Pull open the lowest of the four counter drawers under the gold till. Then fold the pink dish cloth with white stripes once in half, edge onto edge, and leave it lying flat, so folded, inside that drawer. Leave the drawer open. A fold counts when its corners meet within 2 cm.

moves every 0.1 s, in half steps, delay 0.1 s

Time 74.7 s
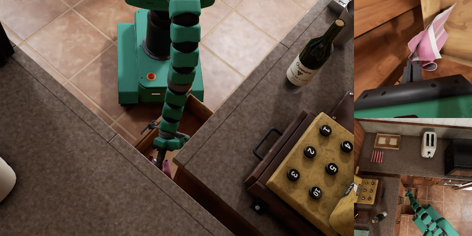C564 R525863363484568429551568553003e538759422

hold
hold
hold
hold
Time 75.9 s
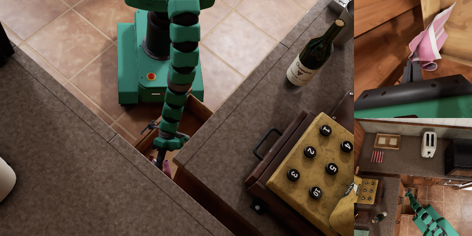C564 R525863363484568429551568553003e537759422

hold
hold
hold
hold
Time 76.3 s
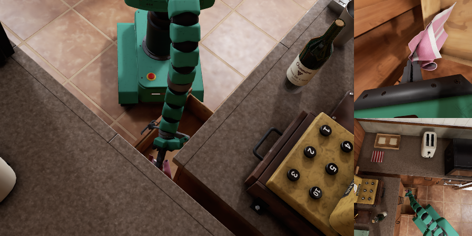C564 R525863363484568429551568553003e538759422

hold
hold
R500496500
hold
hold
hold
R500496500
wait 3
Re500502500
Re504500502
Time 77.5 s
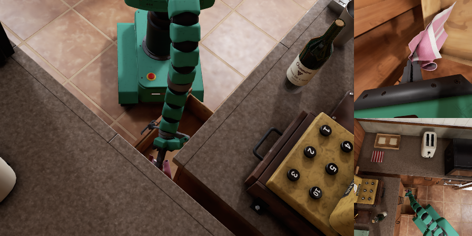C564 R525863363484568429551568553003e538759422

R498496501e500500500
Re502498503
hold
hold
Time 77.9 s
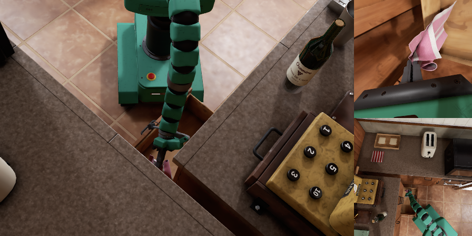C564 R525863363484568429551568553003e537759422

hold
hold
hold
hold
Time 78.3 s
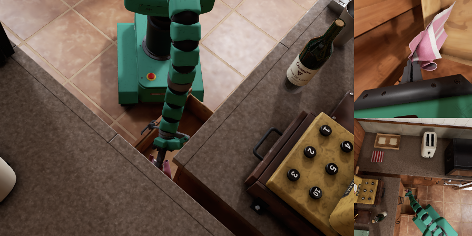C564 R525863363484568429551568553003e538758422

hold
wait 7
R507508507502500499500
R516520516
R523530526502500496500
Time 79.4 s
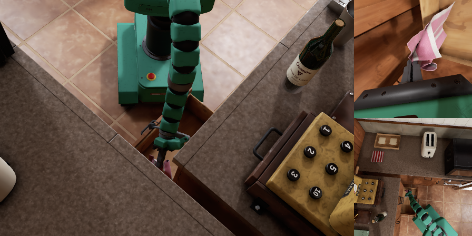C564 R526864364484569429551567554003e538759422

R529536531504500495500
R535542536505500494500
R542546542508502494500
R547544545508500494500
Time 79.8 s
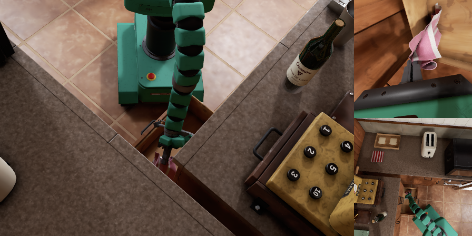C564 R533873370486571431554564555003e543765424

R547540545507500493500
R548538544507500493500
R550538543505500494500
R550536543505500494500
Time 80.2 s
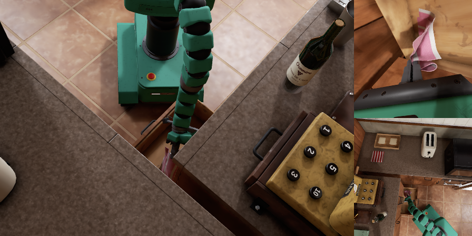C564 R543882380489575435557558558003e551771427

R547536543507500493500
R544534538507498495500
R535530532507498495500
R525522522
